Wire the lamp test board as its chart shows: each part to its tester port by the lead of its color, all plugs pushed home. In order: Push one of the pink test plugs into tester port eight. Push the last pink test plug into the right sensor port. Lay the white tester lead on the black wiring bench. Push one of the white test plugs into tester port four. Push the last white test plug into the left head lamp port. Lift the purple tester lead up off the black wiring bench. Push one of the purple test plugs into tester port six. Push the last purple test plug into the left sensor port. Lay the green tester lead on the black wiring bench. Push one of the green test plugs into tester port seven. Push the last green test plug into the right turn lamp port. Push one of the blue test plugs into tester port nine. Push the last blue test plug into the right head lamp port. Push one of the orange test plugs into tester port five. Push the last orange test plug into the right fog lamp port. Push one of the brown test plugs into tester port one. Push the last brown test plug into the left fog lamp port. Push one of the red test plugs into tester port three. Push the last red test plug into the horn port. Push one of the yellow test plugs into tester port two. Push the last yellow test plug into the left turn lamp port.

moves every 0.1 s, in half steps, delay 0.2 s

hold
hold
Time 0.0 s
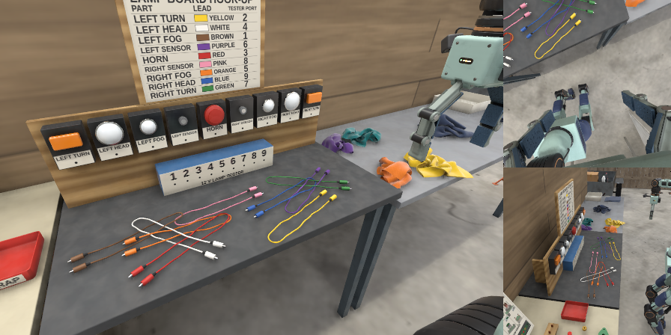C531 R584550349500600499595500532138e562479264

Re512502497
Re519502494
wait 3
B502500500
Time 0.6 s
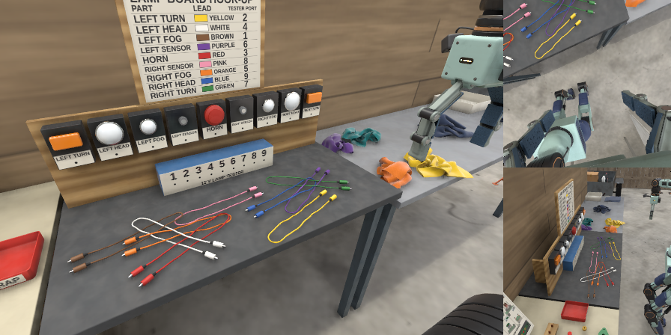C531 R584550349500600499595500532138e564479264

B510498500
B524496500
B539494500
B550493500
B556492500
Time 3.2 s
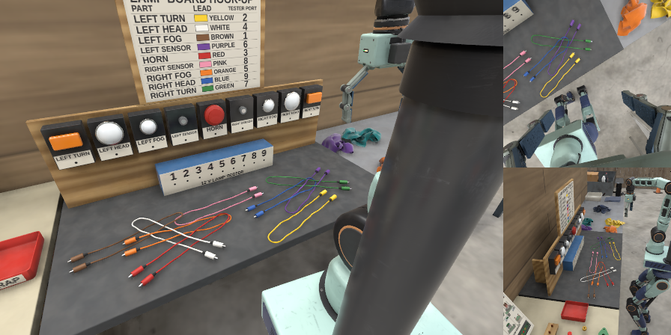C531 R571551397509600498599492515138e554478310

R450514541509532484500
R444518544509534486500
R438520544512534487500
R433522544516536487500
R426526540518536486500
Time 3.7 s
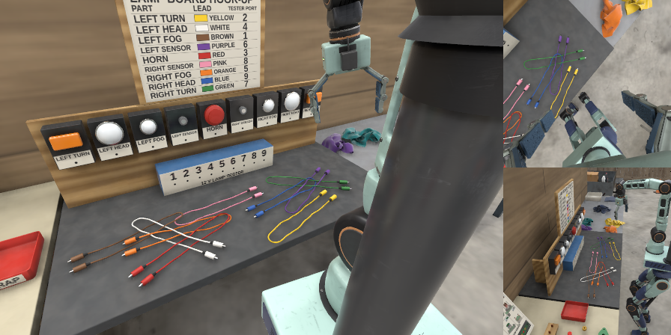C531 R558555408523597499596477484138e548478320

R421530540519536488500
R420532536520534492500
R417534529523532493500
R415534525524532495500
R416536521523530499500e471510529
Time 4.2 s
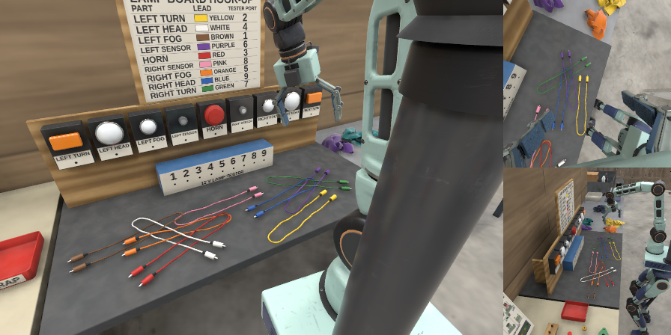C531 R537563419535594506582473449138e539479331

R418538515522528502500e474510527
R422536509520526503500e474510526
R425534506519524503500e472510522
R432534503519520503500e475510518
R442530501517518504500e480510514
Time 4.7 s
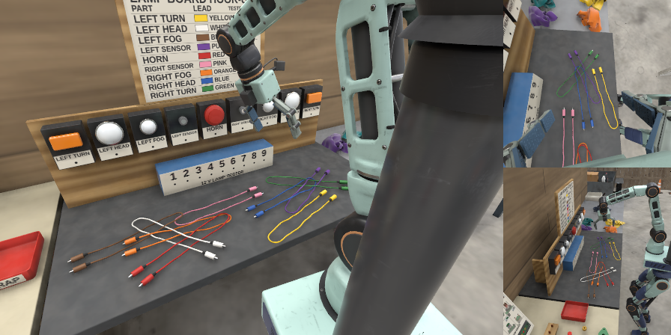C531 R512574423539591515562487423138e528483340

R447528497513516506500e482508514
R456522498510512504500e485506510
R466518496509510505500e490506506
R477514496506506504500
R486506497503504503500
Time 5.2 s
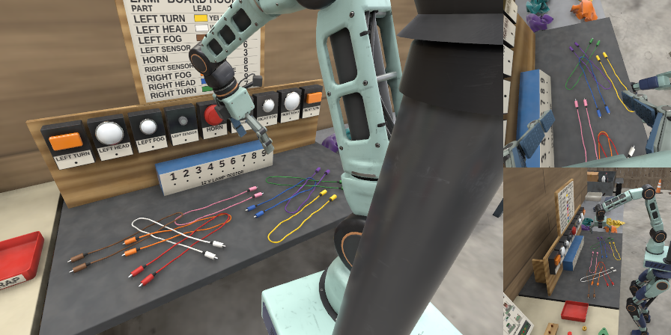C531 R499580423538590520551498414138e523485344

hold
R498500501
hold
hold
R501508502500500500460
R498520505500500500460
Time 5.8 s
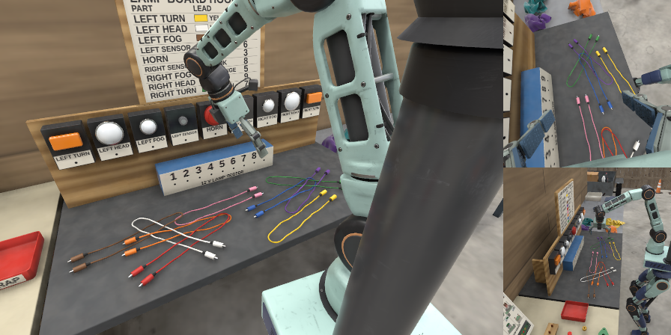C531 R497582423537590521549500413138e522485344

R491548516500500500460
R485576527500498500460
R480598536500498500460
R479608539500500500460
R479608539500500500460
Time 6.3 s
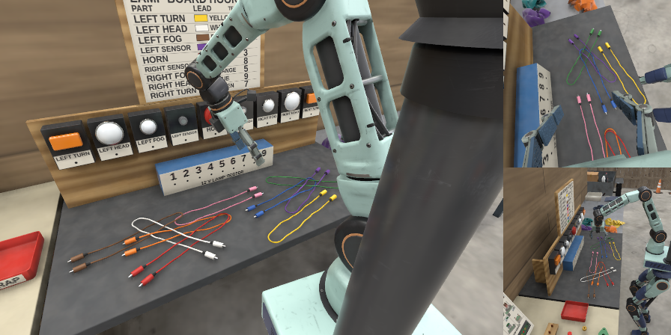C531 R495592426537590521549500413100e518489349

R482598535501500502460
R491566525501500502471
R497534514
R498512505
R498502501
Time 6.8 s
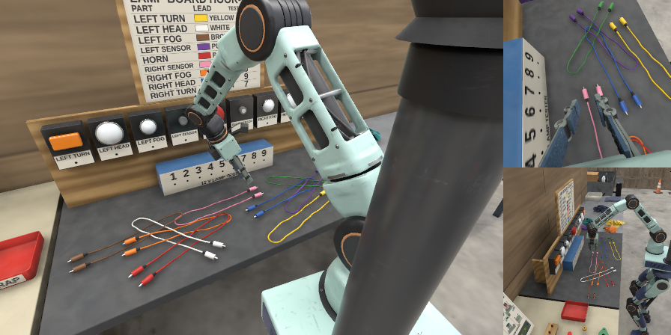C531 R490618435538590520548499413028e506502364

hold
hold
R503506501
R508516503500498500500
R516530507
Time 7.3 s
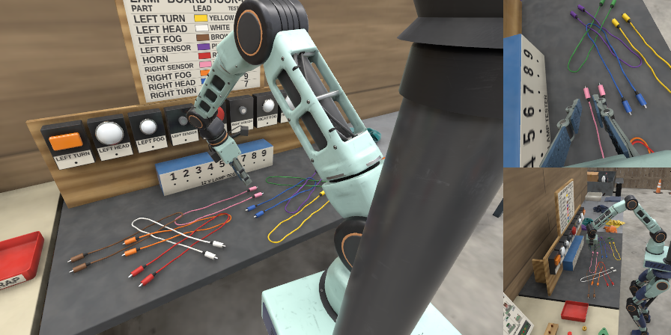C531 R490619436537590521549500413028e505503365

R518540508500498500500
R518540508
R516534507e502512516
R510522504
R506510504
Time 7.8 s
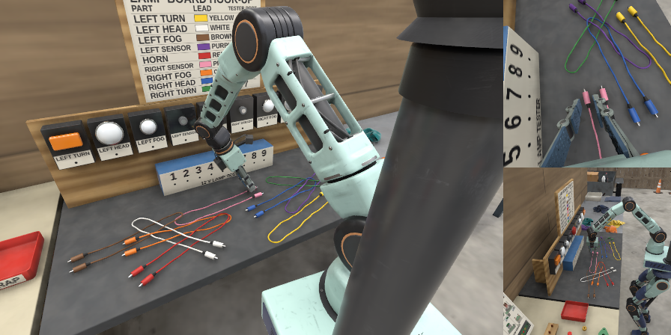C531 R494628438537590521550500413028e504506368

hold
hold
R500500500500500500472
hold
hold
hold
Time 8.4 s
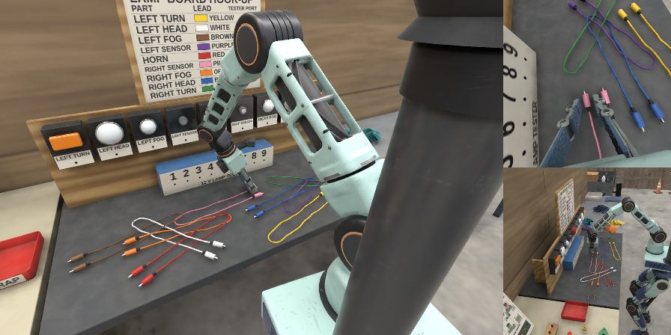C531 R495630438537590521550500413028e505507369

hold
hold
hold
hold
R498492501
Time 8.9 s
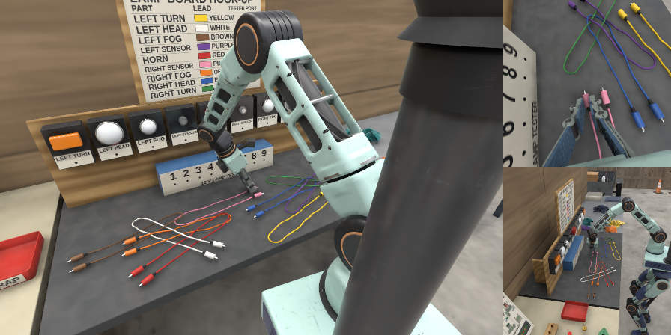C531 R495630438537590521550500413012e505507369

R498478501500496500500
R499456498500484500500
R505440496500472500500
R508444499500458500500
R513456506500448500500
R520468512500444500500
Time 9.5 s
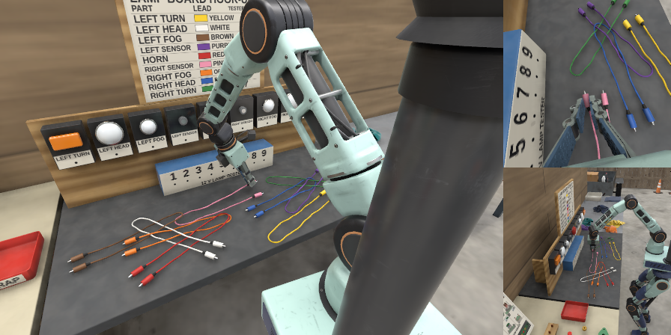C531 R495622438534590526560500420012e509501365

R523474515500444500500
R528484521500444500500
R532492526500444500500
R531498529498442501500
R530502531500442500500
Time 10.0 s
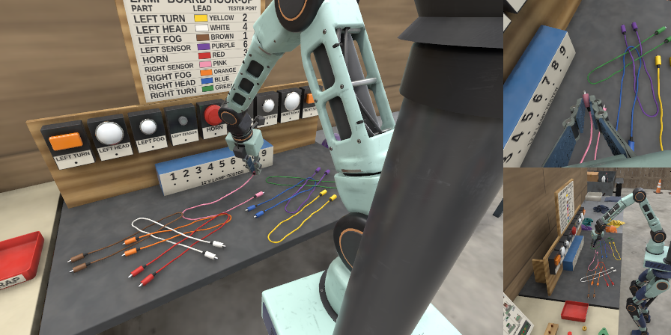C531 R501613441517590540592500460012e522491357

R528508532500444500500
R524514534500442500500
R515518539500442500500
R506520543500444500500
R492526550501458502500e581548563
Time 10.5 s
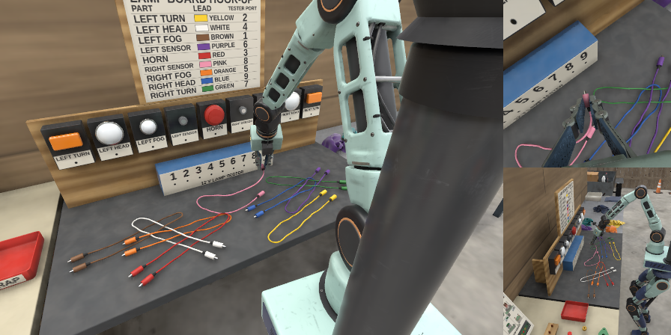C531 R508615449495590542599500513012e539490362

R483534556501472502500
R485528543500486500500
R491516521
R496504506
hold
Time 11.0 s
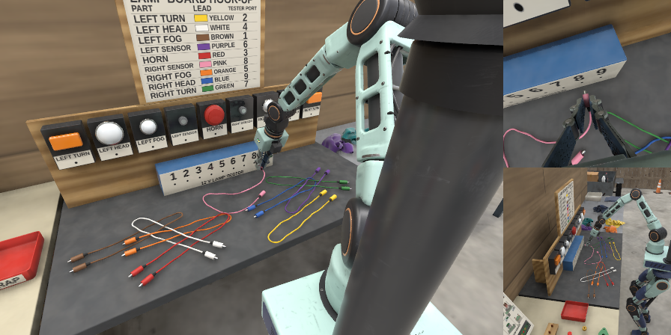C531 R507622462481591537589500545012e555502377

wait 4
R502500499
hold
hold
hold
R492498507
R487498516
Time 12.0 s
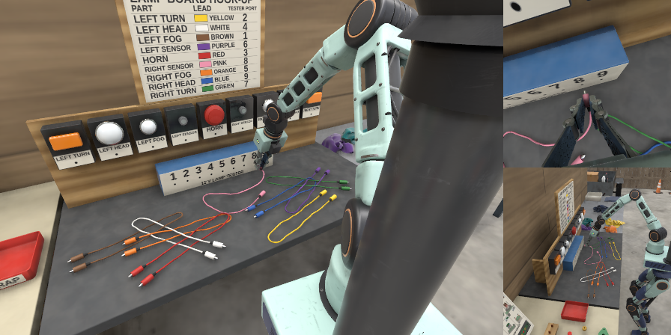C531 R506622463481590538589500545012e555503378

R488498518
R491500514
R493498514
R491500516
R489500522
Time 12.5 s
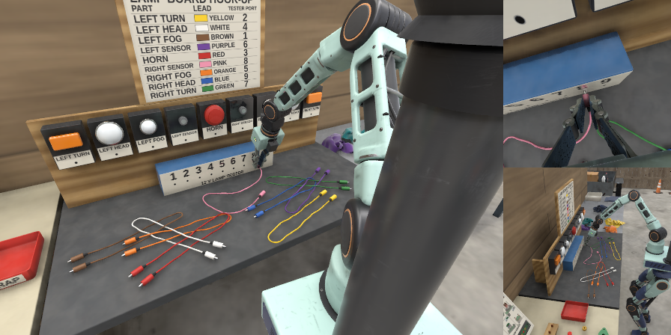C531 R504622466481591538589500545012e554505380

R488500524
R489500522
hold
R496500510
R498498505
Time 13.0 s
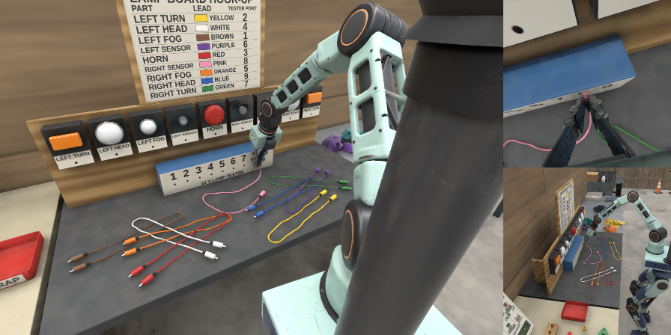C531 R503622468482592536589500545012e553507382

R498498505505500502500
hold
hold
R498498501
R501498497
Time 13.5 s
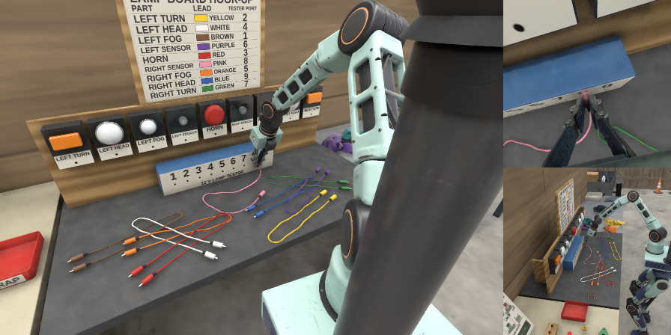C531 R503622468481591538589500545012e553506382

R500498496
hold
hold
R501498497500500500515
hold
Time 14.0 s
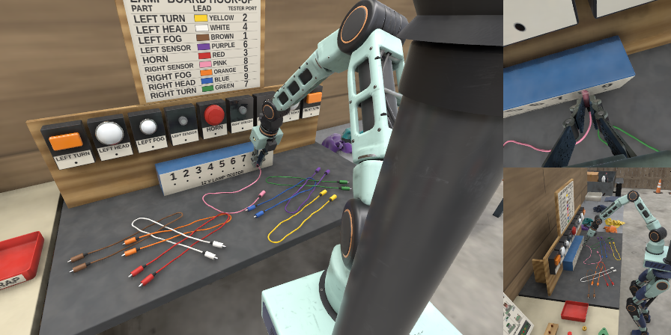C531 R503622468481590539589500545012e553505381

hold
hold
hold
R500500500
hold
